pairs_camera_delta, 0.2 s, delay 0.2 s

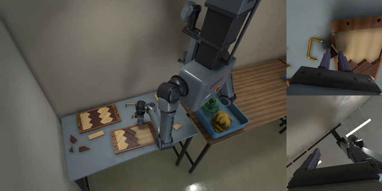R 343 -347 1319, -18 -68 -71, -69 60 -40, 94. L -24 216 1475, -3 66 75, 3 75 -66, 26. Camera 1305, 4 -66 -75

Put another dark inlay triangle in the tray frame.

R: position x=+0 y=+0 z=+0 | L: position x=-42 y=+21 z=-19 rotation rx=+0.5 ry=-10.5 rz=-11.5 grip=-3
